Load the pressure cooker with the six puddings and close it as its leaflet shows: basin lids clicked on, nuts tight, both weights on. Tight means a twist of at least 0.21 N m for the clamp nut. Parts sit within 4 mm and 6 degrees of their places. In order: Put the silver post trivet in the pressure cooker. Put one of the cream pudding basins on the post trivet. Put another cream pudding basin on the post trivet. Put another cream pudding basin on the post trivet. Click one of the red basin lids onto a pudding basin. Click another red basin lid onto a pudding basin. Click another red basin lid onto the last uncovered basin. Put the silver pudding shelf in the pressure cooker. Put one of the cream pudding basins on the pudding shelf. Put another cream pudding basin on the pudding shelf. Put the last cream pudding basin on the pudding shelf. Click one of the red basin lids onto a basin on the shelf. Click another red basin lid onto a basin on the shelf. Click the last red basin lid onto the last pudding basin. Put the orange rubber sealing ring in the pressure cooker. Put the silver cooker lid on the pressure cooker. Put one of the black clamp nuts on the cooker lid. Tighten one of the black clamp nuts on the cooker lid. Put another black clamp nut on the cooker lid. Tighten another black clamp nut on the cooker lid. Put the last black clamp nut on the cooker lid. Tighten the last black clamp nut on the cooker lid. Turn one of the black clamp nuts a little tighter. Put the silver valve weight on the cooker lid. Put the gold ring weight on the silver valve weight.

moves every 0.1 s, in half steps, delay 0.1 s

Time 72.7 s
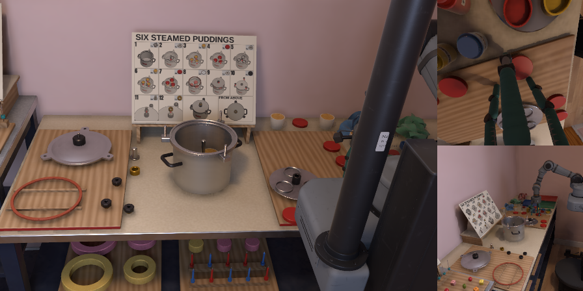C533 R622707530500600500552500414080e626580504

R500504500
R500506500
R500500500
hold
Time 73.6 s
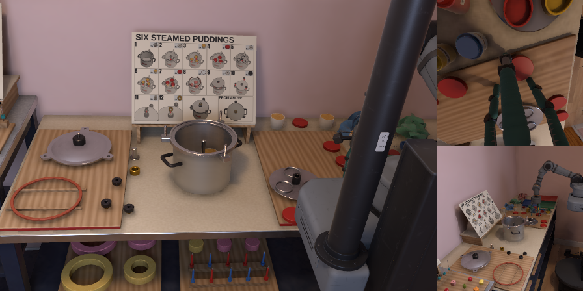C533 R622707530500600500552500414080e626581504

R503498495
hold
hold
hold
R502500501500500500490
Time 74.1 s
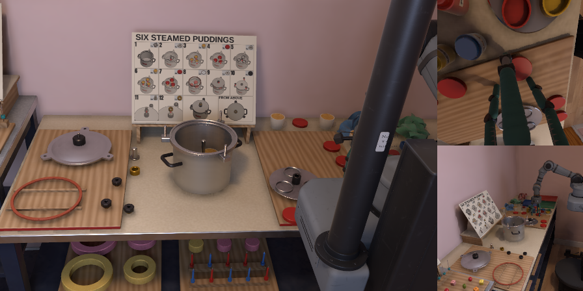C533 R622707530500600500552500414080e626580504

hold
R500500500
hold
hold
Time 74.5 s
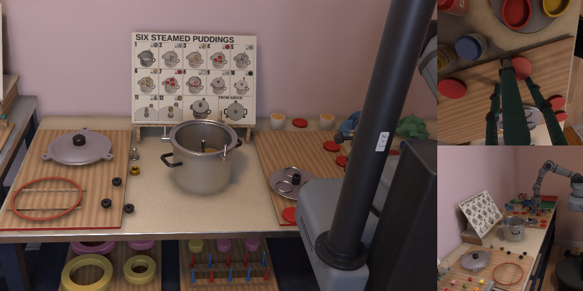C533 R622707530500600500552500414071e626580504

hold
R497488501
R497474501
R498472499
R498476499
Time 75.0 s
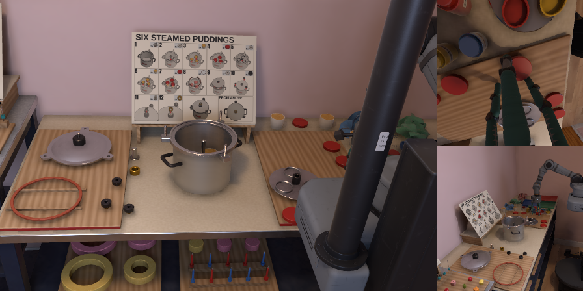C533 R622703530500600500552500414071e626578503

R498486499
hold
hold
R493484501
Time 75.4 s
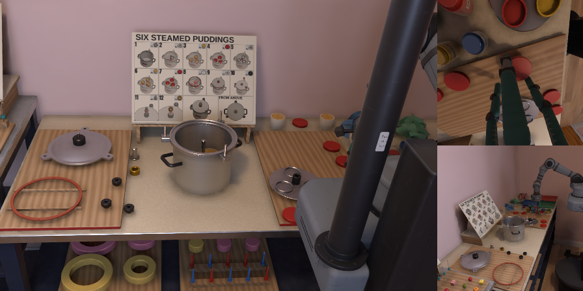C533 R622701530500600500552500414071e626575501

R486466502
R478448500
R471436501
R464426501
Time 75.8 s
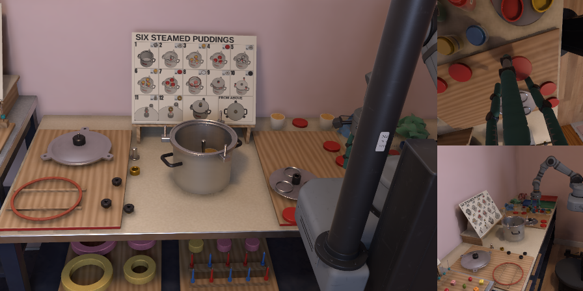C533 R618692530500600500552500414071e625570499

R461422499
R458420500
R457420502
R449424500
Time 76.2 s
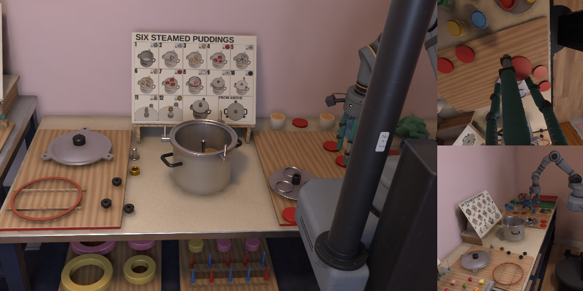C533 R609674530500600501552500415071e621559491

R438432499
R427444500
R418456505
R410474503
